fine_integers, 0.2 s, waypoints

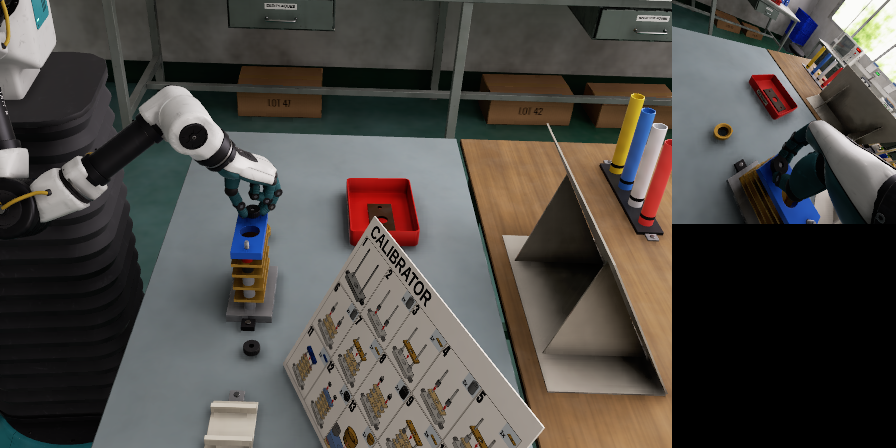R 455 -300 965, 0 0 -100, 91 40 0, 19, tips 14 30 124, 18 65 125, 6 63 125, -10 43 56, -22 42 51. Base. Camera 498 -1347 1683, 8 81 -58, 100 -8 3
45463,-30039,96505,17154,26311,64,1863,1365,3037,12379,1814,6501,12483,635,6297,12497,-1020,4321,5590,-2180,4206,5087,0,0,0

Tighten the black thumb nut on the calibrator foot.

45448,-29987,96482,17250,26270,43,358,2357,6750,10423,1952,4396,11682,508,4472,11588,-1060,4274,5555,-2124,4163,5124,0,2,1
